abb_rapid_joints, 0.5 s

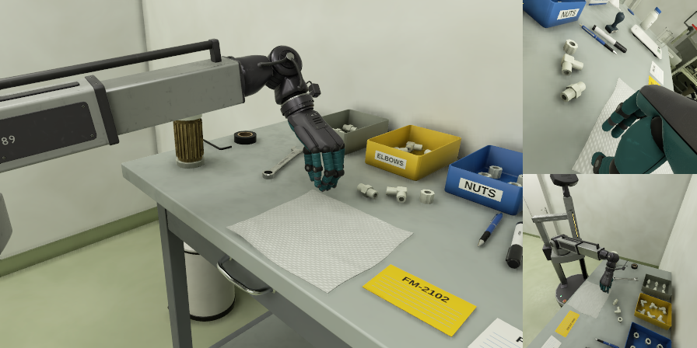R joints -33 96 211 -36 -88 76, 713 310 42, 0 0 -100, 72 -70 0, 29, tips 15 25 122, 21 70 123, 4 70 123, -12 71 120, -28 72 107. Torso joints 566. Camera 648 -445 386, -7 91 -41, 100 8 0
MoveAbsJ [-33.2,96.4,210.8,-35.9,-87.8,76.0], vmax, fine, tool0;
g_MoveTo 29.4;
Set_thumb [15.5,25.4,121.9];
Set_index [21.2,69.5,123.1];
Set_middle [4.1,70.0,122.6];
Set_ring [-12.4,70.8,119.8];
Set_little [-27.7,72.2,107.5];
Set_torso [566.1];

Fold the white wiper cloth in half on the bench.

MoveAbsJ [-33.7,93.9,203.2,-36.0,-85.8,77.5], vmax, fine, tool0;
Set_thumb [15.4,25.4,122.0];
Set_index [21.2,69.7,123.1];
Set_middle [4.1,69.4,123.0];
Set_little [-27.7,72.3,107.5];
